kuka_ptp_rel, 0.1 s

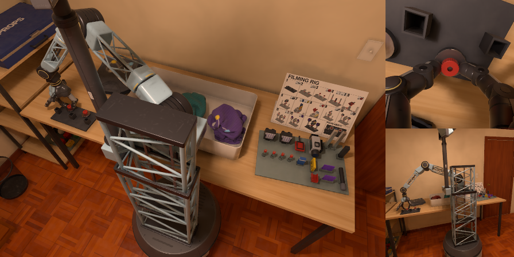R joints -67 62 20 79 -27 43 -4, 201 774 49, 1 0 -100, -21 98 -1, 25, tips 0 -25 177, 30 125 157, 0 24 179, -30 125 157. Torso joints 580. Base. Camera -507 -310 1181, 57 22 -79, 36 -93 0

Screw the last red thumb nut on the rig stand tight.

GRIP(8.3)
SET_thumb({thumb_x 0.0, thumb_y 1.7, thumb_z -0.5})
SET_index({index_x 0.0, index_y -3.0, index_z 2.5})
SET_middle({middle_x 0.0, middle_y -3.6, middle_z -1.0})
SET_ring({ring_x 0.0, ring_y -2.9, ring_z 2.8})
